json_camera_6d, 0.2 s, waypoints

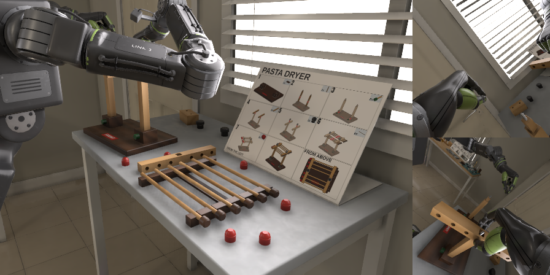R -201 -221 1058, -14 88 45, -68 -42 60, 23, tips 15 29 124, 24 67 125, 6 67 124, -10 43 56, -22 42 51. L -344 -370 1256, 62 67 41, -74 67 2, 0, tips 14 -45 124, 17 -53 125, 6 -45 63, -10 -43 56, -22 -42 51. Base. Camera 401, 0 -95 -33
{"right": {"position": [-0.201, -0.221, 1.058], "rotation": [-0.718, 0.224, -0.659, -0.681, -0.418, 0.601], "gripper": 0.023, "thumb": [0.015, 0.029, 0.124], "index": [0.024, 0.067, 0.125], "middle": [0.006, 0.067, 0.124], "ring": [-0.010, 0.043, 0.056], "little": [-0.022, 0.042, 0.051]}, "left": {"position": [-0.344, -0.370, 1.256], "rotation": [0.262, 0.315, -0.912, -0.741, 0.672, 0.020], "gripper": 0.000, "thumb": [0.014, -0.045, 0.124], "index": [0.017, -0.053, 0.125], "middle": [0.006, -0.045, 0.063], "ring": [-0.010, -0.043, 0.056], "little": [-0.022, -0.042, 0.051]}, "base": [0.000, 0.000, 0.000]}

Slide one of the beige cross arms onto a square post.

{"right": {"position": [-0.201, -0.217, 1.059], "rotation": [-0.709, 0.229, -0.667, -0.691, -0.417, 0.591], "gripper": 0.009, "thumb": [0.017, 0.048, 0.117], "index": [0.022, 0.058, 0.122], "middle": [0.006, 0.058, 0.121], "ring": [-0.010, 0.043, 0.056], "little": [-0.021, 0.041, 0.052]}, "left": {"position": [-0.344, -0.370, 1.256], "rotation": [0.262, 0.316, -0.912, -0.741, 0.672, 0.020], "gripper": 0.000, "thumb": [0.017, -0.066, 0.114], "index": [0.021, -0.031, 0.115], "middle": [0.006, -0.044, 0.063], "ring": [-0.010, -0.043, 0.056], "little": [-0.021, -0.041, 0.051]}, "base": [0.000, 0.000, 0.000]}
